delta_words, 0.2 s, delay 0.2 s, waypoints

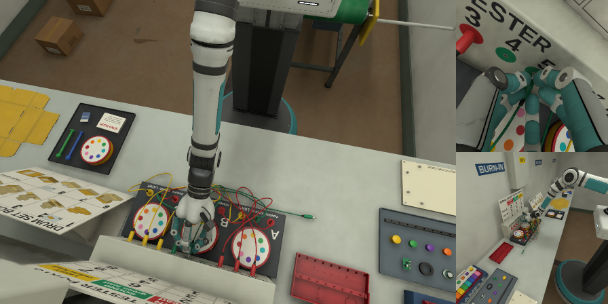R -141 683 17, -21 56 -80, -87 27 41, 17, tips 0 -16 147, 15 -5 147, 9 13 147, -10 14 147, -16 -6 147. Base. Camera 819, -5 92 39, 100 6 0

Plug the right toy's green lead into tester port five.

R left 1 up 5 near 4 tipaway 0 close 2i500500500m500500500r498486494l507513494 B500500500
